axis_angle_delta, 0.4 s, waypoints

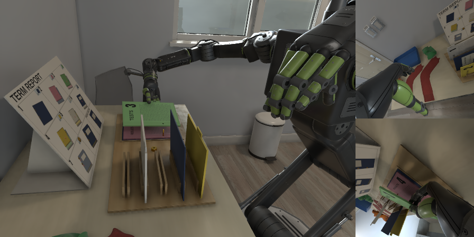R 480 -356 86, 23 97 1, 1 1 -100, 0, tips 15 38 125, 24 53 126, 7 54 124, -10 44 56, -22 42 50. L 443 297 342, 0 0 -100, -100 0 0, 96, tips 15 12 123, 21 -106 124, 4 -106 125, -13 -107 122, -28 -104 102. Base. Camera 760 540 466, -38 -82 -43, -92 39 6

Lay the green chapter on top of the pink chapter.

right position: -0.1 0.6 -0.5; rotation: 0.74 0.46 -0.49 2.0; gripper: 0.0; thumb: 0.5 1.8 -0.7; index: -0.2 -1.0 -0.4; middle: -0.1 -0.7 -0.3; ring: 0.0 0.0 0.0; little: 0.0 0.0 0.0
left position: 0.0 0.0 0.0; rotation: -0.64 -0.76 0.07 0.1
base: 0.0 0.0 0.0
